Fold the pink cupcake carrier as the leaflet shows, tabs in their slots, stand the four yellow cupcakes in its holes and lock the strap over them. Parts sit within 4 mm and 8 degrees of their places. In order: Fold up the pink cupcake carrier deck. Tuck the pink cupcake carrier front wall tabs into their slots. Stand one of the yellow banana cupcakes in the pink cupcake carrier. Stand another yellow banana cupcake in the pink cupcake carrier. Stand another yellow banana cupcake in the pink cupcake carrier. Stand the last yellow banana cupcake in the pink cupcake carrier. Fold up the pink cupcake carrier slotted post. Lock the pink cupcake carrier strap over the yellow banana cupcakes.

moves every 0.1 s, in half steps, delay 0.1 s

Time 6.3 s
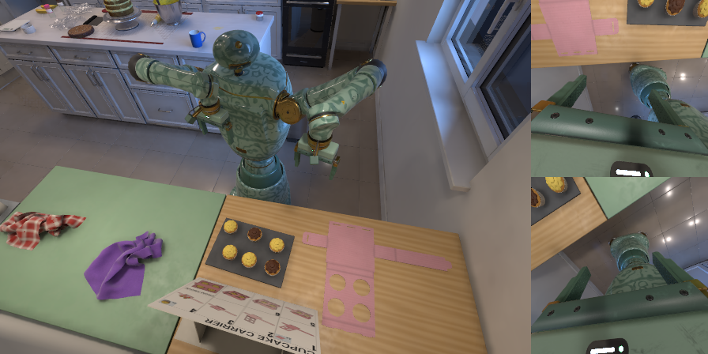C552 R448666431500600499414501551110e387614468 L532665384501600500414501551110e580613439

hold
R501496502 L501496502
R501488502e502488504 L501488502e496482506
R501478502e503478507 L501476502e493464510
R502468504e504468509 L502466504e493454510
R502460504498500501500e507462510 L500460504498500501500e493448510
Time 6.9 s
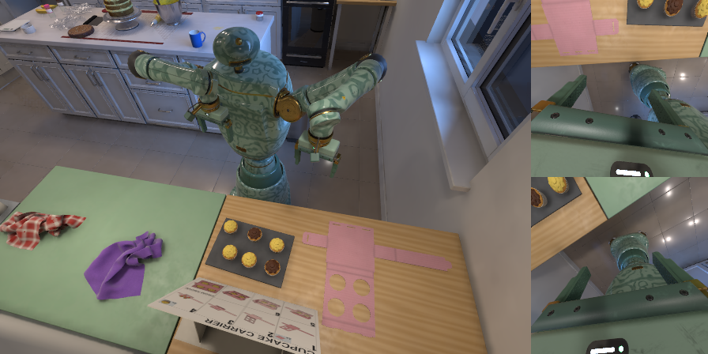C552 R448661431500600499414501551110e388610470 L533660385501600500414501551110e579607441

R501452502e509456514 L501452502e492442511
R501448502e509452515 L501448502e497452504
R499454503e508456512 L501454502e498456501
R500460500e507460510 L500460500e495452504
R500460500e506460508 L500460500e496454502
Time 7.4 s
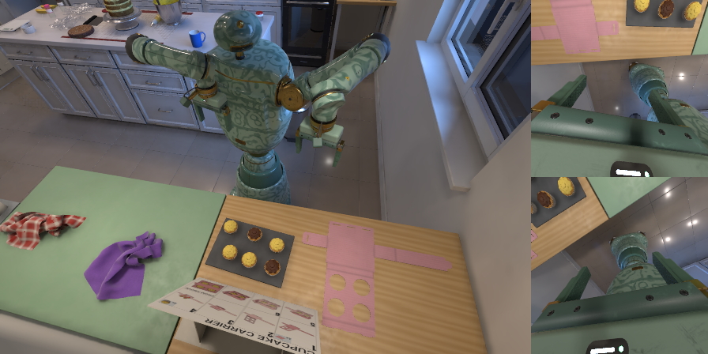C552 R449648431500600498414501551110e390597473 L533647385500600499414501551110e577592442

R500458500e506460508 L500458500e498456501
R500460500e506460508 L501460502e495452504
R500460500e506460508 L499460503e496456502
R499462503e506462508 L498460501e498456501
R498460501e506460508 L500460500e500458500
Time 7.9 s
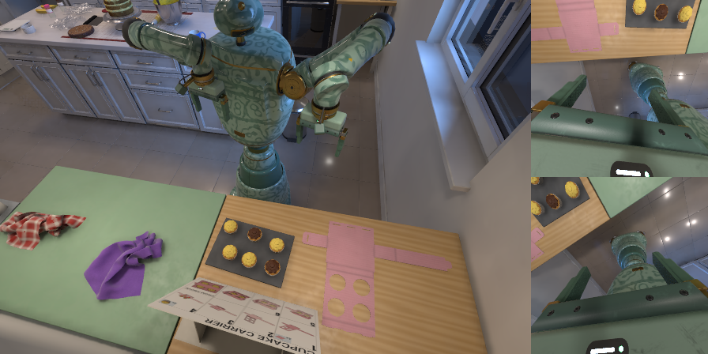C552 R449637431500600499414501551110e392586476 L532636385500600499414501551110e576580443

R500460500e505460506 L500460500e498456501
R501460502e505460506 L500460500e498456501
R500458500e505460506 L500458500e498458501
R500458500e505460506 L500458500e500460500
R500460500e504460505 L500460500e498458501
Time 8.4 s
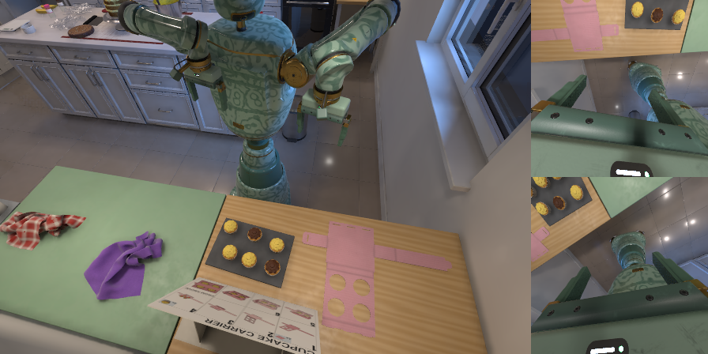C552 R448626431500600498414501551110e394575477 L533625385500600499414501551110e576568443

R500460500e504460505 L500460500e499458498
R498460501e504460505 L498460501e497456499
R498460501e504460505 L499460503e497458499
R500460500e504460505 L501460502e499460498
R500462500502500499500e504460503 L500462500e497458499
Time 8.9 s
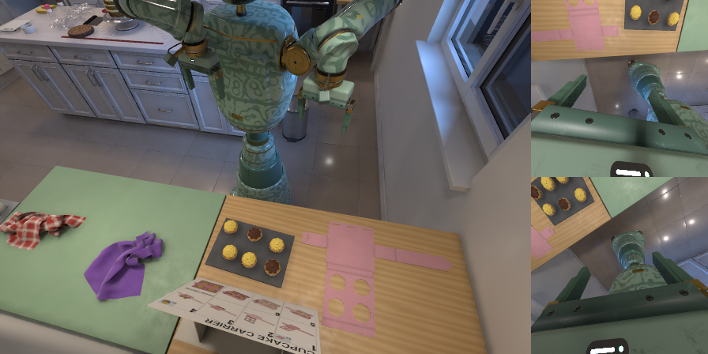C552 R448615431500600498414501551110e395564479 L532614385500600499414501551110e576556443

R500468500e501464502 L500468500502500499500e498460496
R500478500e500472500 L500476500e502470495
R500486500e498484501 L499486498e501484497
Le500494500
R498498501
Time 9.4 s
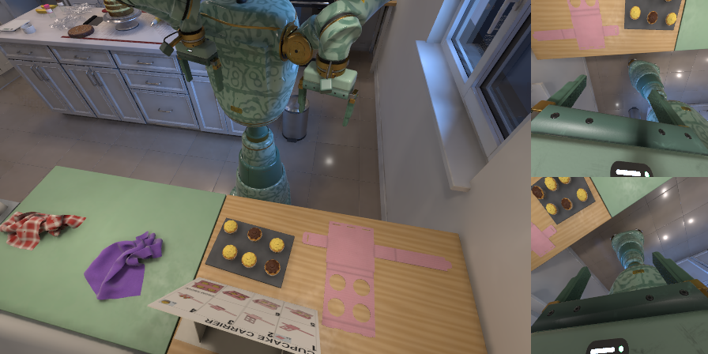C552 R448610431500600499414501551110e395558479 L532609384501600500414501551110e575549442

hold
hold
R501498502
hold
R504500500499500498500
R511502499499502494500
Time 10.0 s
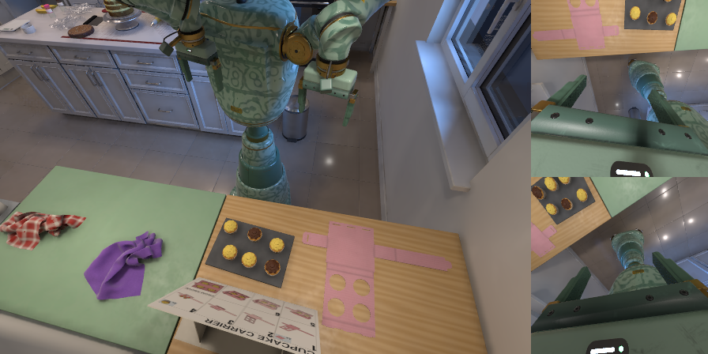C552 R449610431501600499414501551110e395558479 L532609384501600500414501551110e575549442

R517504499500504487500e493506499
R524506500502506481500e491508500
R532506498502510477500e489512496
R540504497502512471500e487516495
R549500497504514465500e482520495
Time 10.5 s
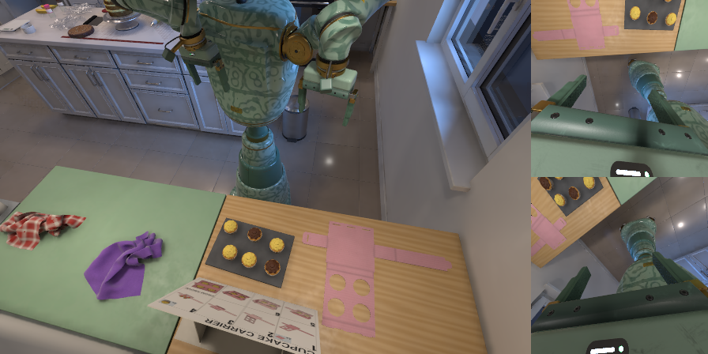C552 R456611430520598500420516557110e393561478 L532609384501600500414501551110e575549442

R556496496507520459500e481524493
R560490492511526453500e478526495
R564482490513530448500e476530496
R564470486517534441500e473534495
R560458478521540437500e471538496
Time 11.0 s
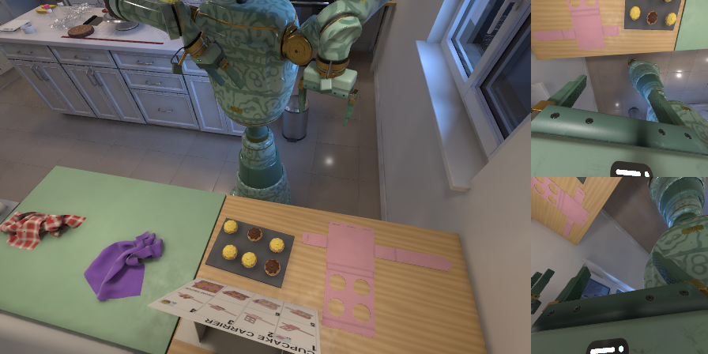C552 R473608427561579500450539577110e387568476 L532609384501600500414501551110e575549442

R554446470529546434500e471540496
R543438460536550430500e473544495
R527430445543554427500e472546498
R505430431551558425500e471548500
R482434418557562425500e471552500
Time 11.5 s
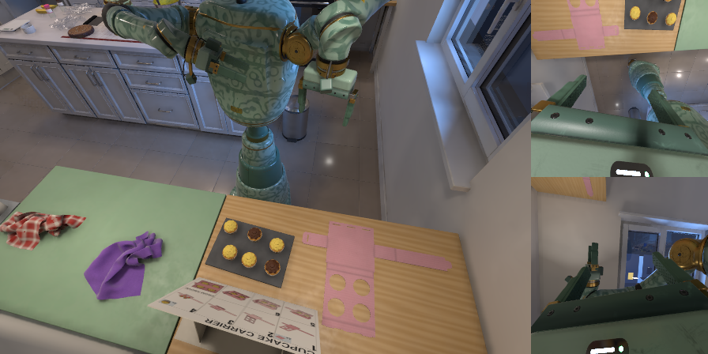C552 R483591414593531480516516598110e381579475 L532609384501600500414501551110e575550442

R457448408563562422500e470556503
R433466399567564422500
R410494397572566422500
R391522399576566422500 L501500502
R378554409579566423500
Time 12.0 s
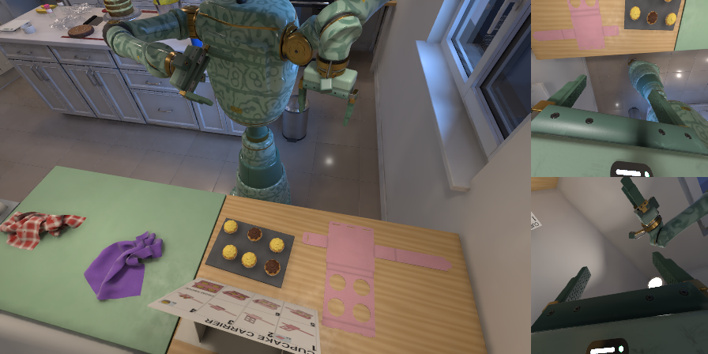C552 R463585386574496433547432556110e374593476 L532609384501600500414501551110e576549442

R370586424579566428500
R365614442577568433500e480560514
R357632459575570438500e483562515
R351646479575572443500e485554516
R357656505573572448500e488550517
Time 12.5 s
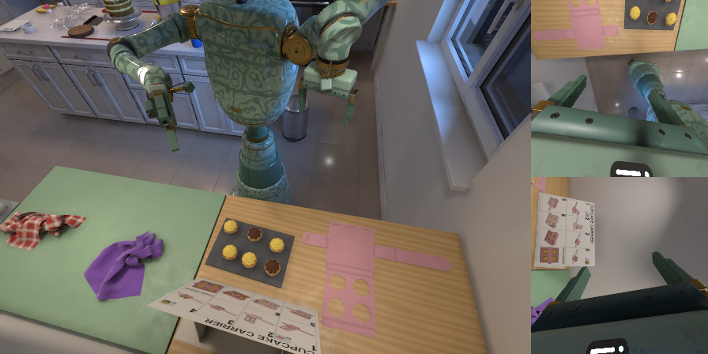C552 R425617372524527407499404472110e368608480 L532609384501600500414501551110e576550442

R372660533570568456500e487542519
R389656556569564463500e491540518
R408646576567558469500e492540517
R427632589562552473500e491534519
R441616596560548478500e496532515
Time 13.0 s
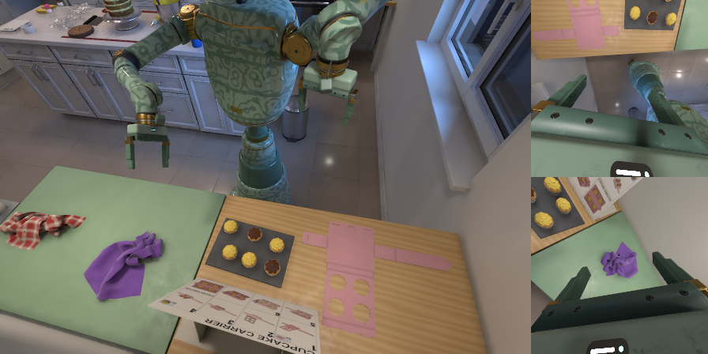C552 R397657388494576435444444439110e365619486 L532609384501600500414501551110e576549442

R453600597556542483500e496530515
R463584595550536485500e496528515
R465572589547532487500e498526514
R462562580542530487500e500524513
R459550563538526487500e501524513
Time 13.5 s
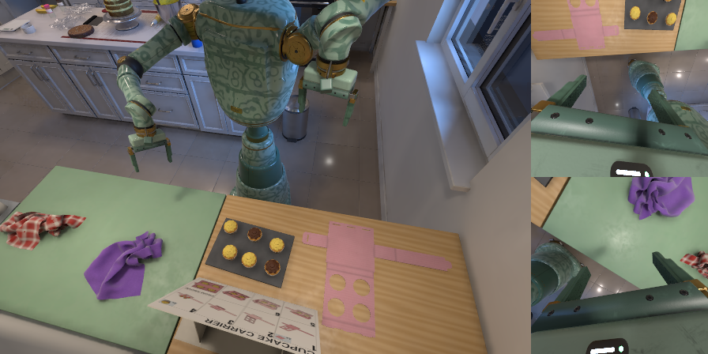C552 R386680412492597479418482446110e364627491 L532609384501600500414501551110e576549442

R461540549532522487500e502520510
R469532537524518489500e501512506
R477522526515514491500e501510506
R485514520510508493500e500510504
R494506511505504497500
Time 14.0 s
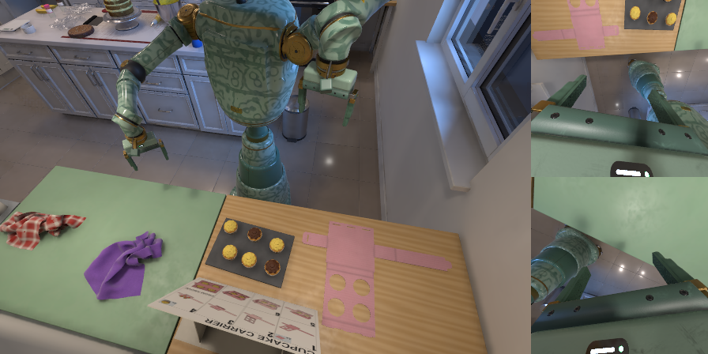C552 R378688422501600499410501457110e364631493 L532609384501600500414501551110e576550442

R497502504
hold
hold
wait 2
L500502500501500502500
L500508500500500504500
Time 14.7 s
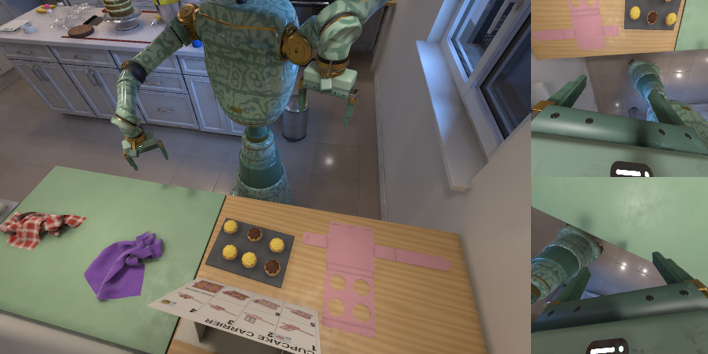C552 R378688422501600500409501458110e364631493 L532609384500600500414500551110e576550442

L499516498502500508500
L496524497504502514500
L496534495504502518500e534544482
L491542495506502522500e540556481
L486548498507502523500e540566477
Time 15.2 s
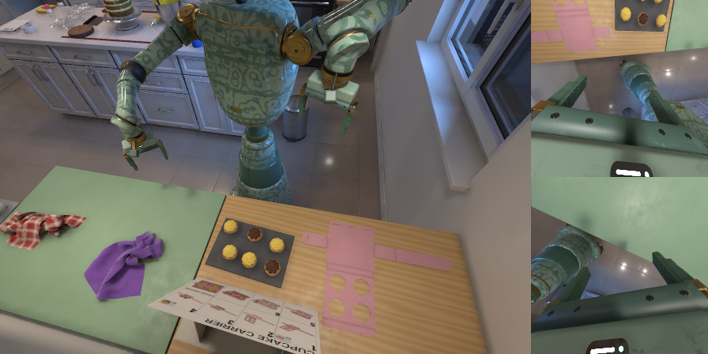C552 R378688422501600500409501458110e364631493 L531617383486599504415486551110e583559439

L478554499506504528500e540578477
L467560500506504532500e537590476
L457562502507506534500e532600474
L445564506508506536500e524610471
L434564511509508538500e512618470
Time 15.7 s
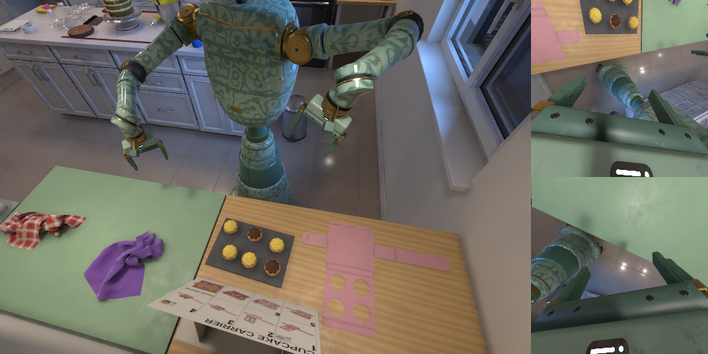C552 R378688422501600500409501458110e364631493 L521634383457590512426458553110e592585431

L426564512508512540500e506626475
L421564515503518540500
L415568516498528538500e475628474
L410578520490538536500e455626470
L403582523480548533500e439614469
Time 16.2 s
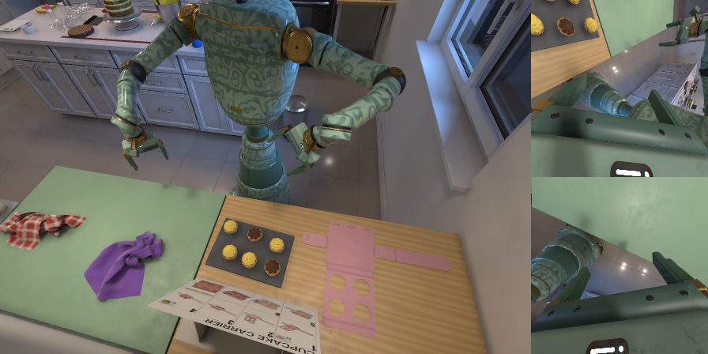C552 R378688422501600500409501458110e364631493 L499653388433569527461436566110e587620423

L394586534473558532500e425602467
L390586547468566530500e411586465
L386578558464570528500e402570466
L387566564462570527500e396554467
L395556569462570527500e398538471
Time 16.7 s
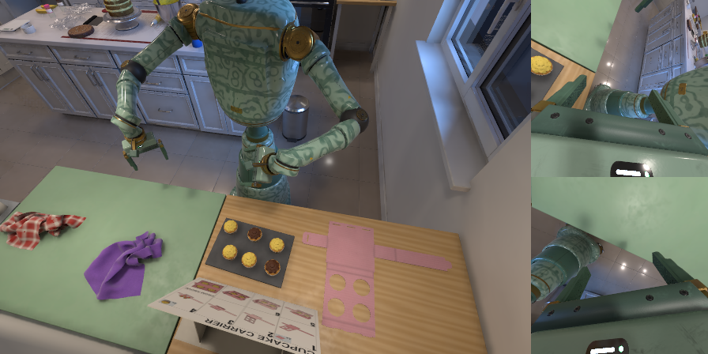C552 R378688422501600500409501458110e364631493 L467675401439561550528457586110e561643414

L408546567463568524500e402524475
L420538564466562522500e408512479
L434530557469556519500e421504482
L449522546474548515500e434500487
L462516536479538512500e446498492
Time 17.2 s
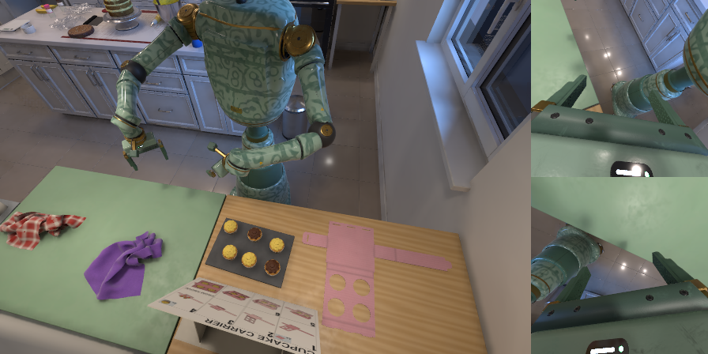C552 R377688422501600500409501458110e364631493 L446685417459568561578491562110e537647408

L473512528485528509500e463496495
L484508518489516505500
L494502507495508503500
hold
hold
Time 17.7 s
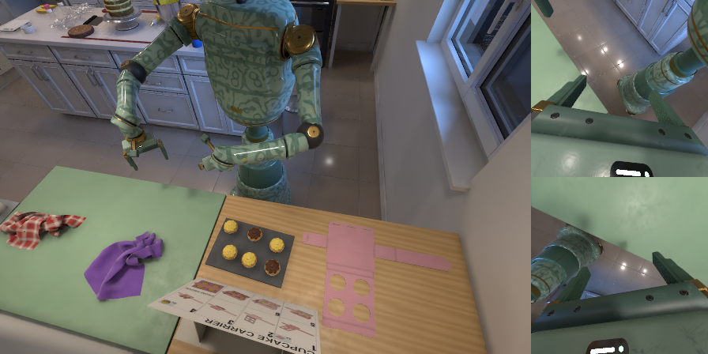C552 R378688422501600500409501458110e364631493 L442687421465571561587500550110e530646407

hold
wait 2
B501501503
B504504507
B506507511
B508509516
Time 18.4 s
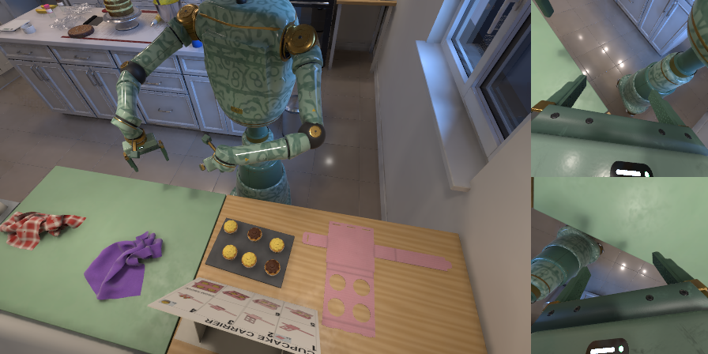C552 R380688418501600500410501456110e365631488 L444687419464571560586500552110e533646406

L502500499 B510511521
B513514525
B515516529
B516518533
B518521536
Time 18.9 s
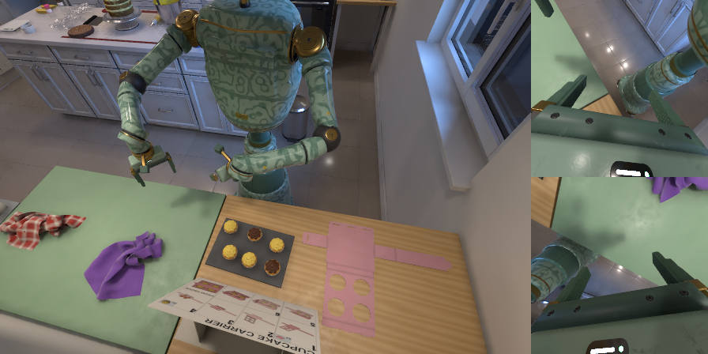C552 R393688398501600500415501447110e372631466 L457687405458571556580500560110e547646402

B520523539
B521524543
B522526546
B524527547
B525528549
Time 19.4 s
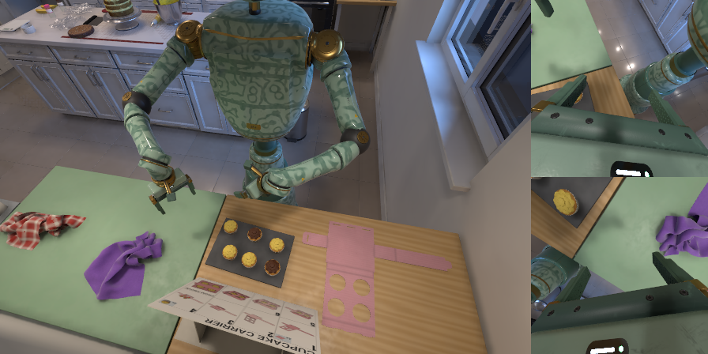C552 R420688368501600500425501434110e387631432 L482687386449571548569500573110e571646397

B525529551
B525530552
B525530552
B526530553
B526530553
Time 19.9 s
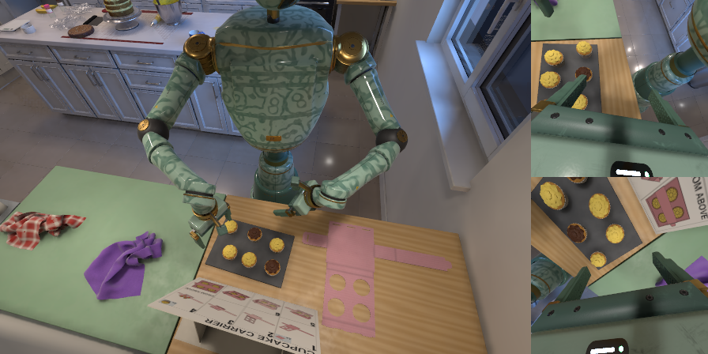C552 R458688339501600500440501420110e413631395 L515687368440571537553500585110e600646398

B526530552
B525529551
B524528549
B523527547
B522526546
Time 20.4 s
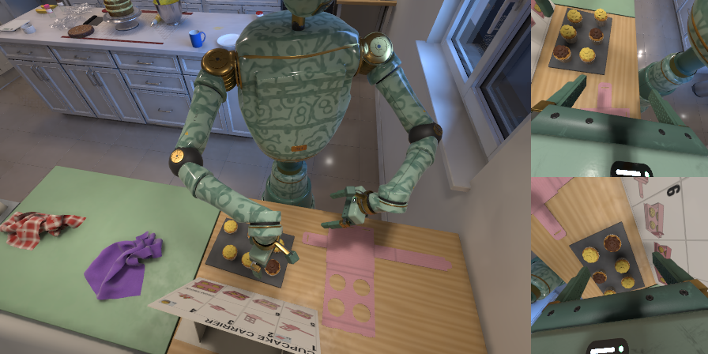C552 R499688318501600501456501410110e444631364 L549687358434571525536500593110e627646403

B521524543
B520523540
B519521536
B517519533
B515516530
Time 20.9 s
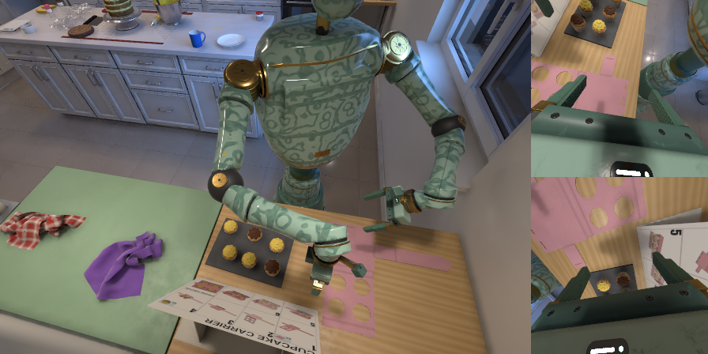C552 R533688308501600501470501405110e472631346 L577687355431571515521500598110e647646411

B513514526
B510512521
B508509516
B506507512
B504504508
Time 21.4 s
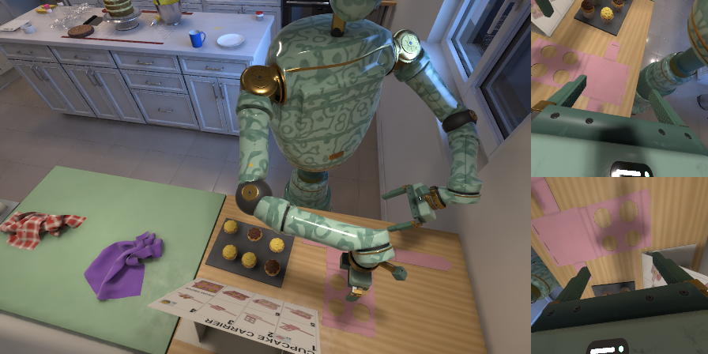C552 R551688305501600501478501403110e487631338 L591687355430571510514500599110e657646416

hold
hold
hold
hold
hold
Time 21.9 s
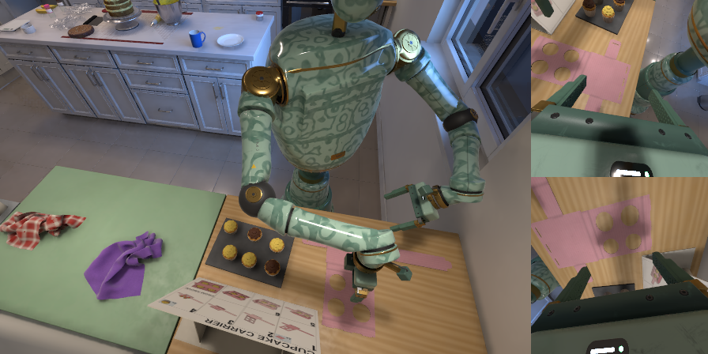C552 R552688304501600501478501402110e488631337 L592687355430571509513500599110e657646417

hold
hold
R495518503500500500489 L496518502500500500486
R492540502500502500464 L496540500500500500460
R490566498 L492566497500502500460
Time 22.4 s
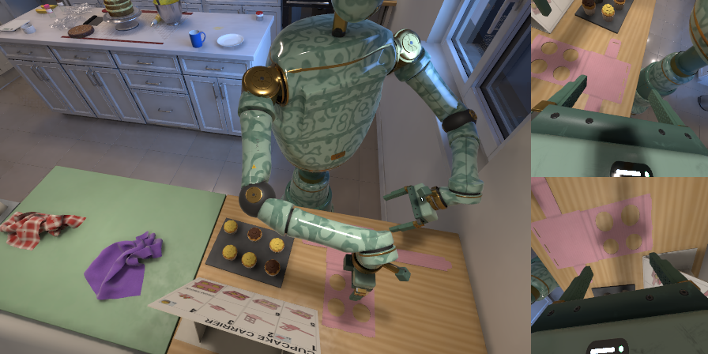C552 R551693305501600501477501403073e488633338 L591691355430571509513500599078e655648417

R490584498500502500481 L487584495500502500464
R488588499 L488588497
R489578501499502498496 L492580497499500498494
R493568503 L497568499
R497562504 L500558500
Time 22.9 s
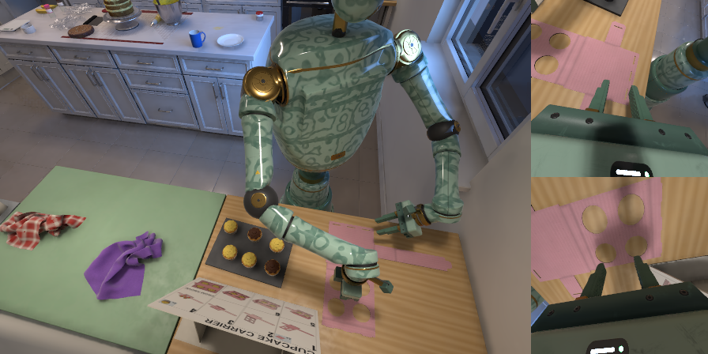C552 R549715304501600501476502403050e490643343 L589713354430571511515500599036e645657415

R498556501 L500552500498500501500
R496546500 L497548499
R498530501 L497534499499500498500
R500516500 L498520501
hold
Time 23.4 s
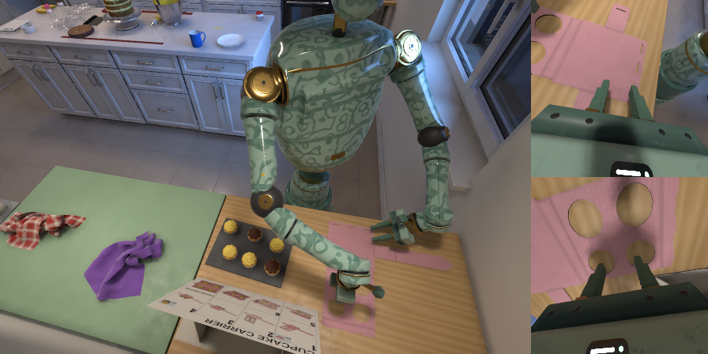C552 R548726304501600501476501403050e494648346 L588724354430571511515500599036e639660414

hold
R500500500
hold
R498502501 L498502501
R498510501 L496508502
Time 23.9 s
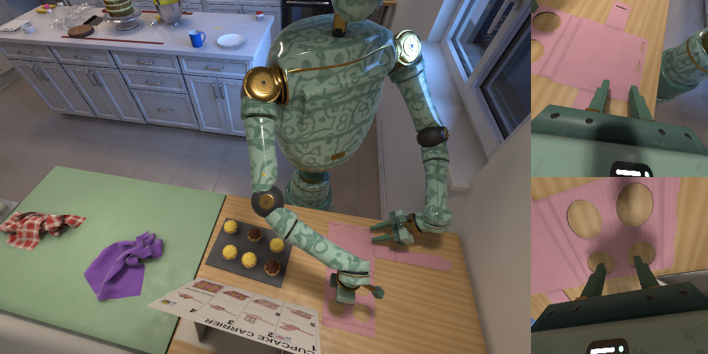C552 R548726304501600501476501403050e494648346 L588725354430571510515500599036e639660414

R496520500 L496514502
R496524500 L496516502
R497522499 L498516501
R500516500 L498516501
R501510502498500501460 L500514500
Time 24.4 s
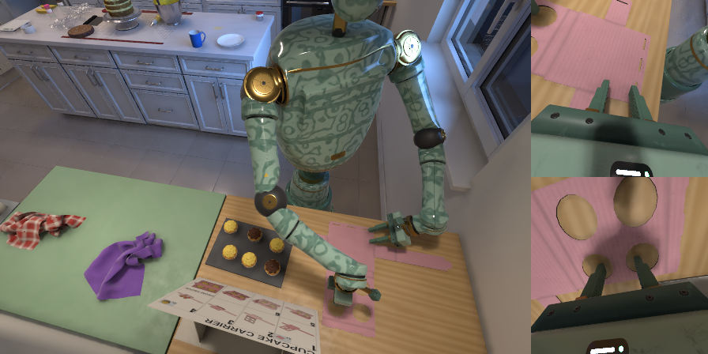C552 R548732304501600501476501403050e497650347 L588729354430571511515500599036e636662413

R500506500498500501460 L502512499
R500502500500500500460 L500510500
R501502502500500500516 L499498503
hold
L500498500
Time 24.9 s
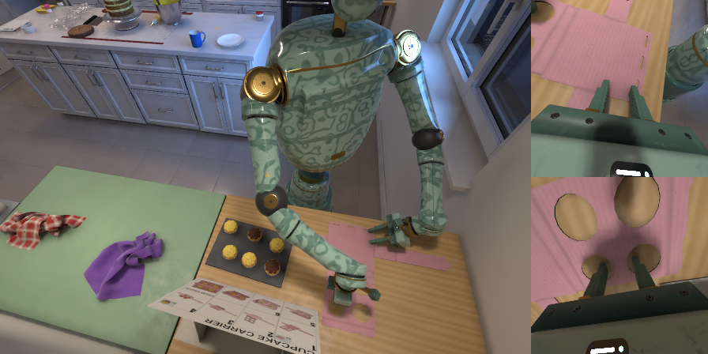C552 R548732304501600501476501403043e497650347 L588730354430571511515500599036e636662413

hold
hold
R497498499500500500460 L498504501
R497500499500500500460 L497508499
R500500500500500500460 L499510498
R500500500500500500490 L499514498
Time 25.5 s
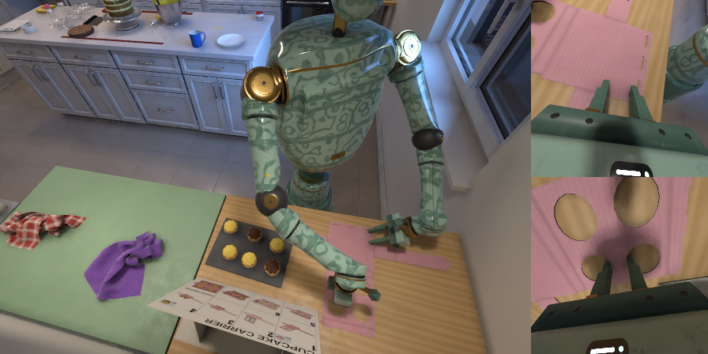C552 R547732304501600501476501403027e497650347 L588730354430571511515500599036e635662412

R502500499500500500490
R502500499500500500490 L499514498
hold
hold
hold
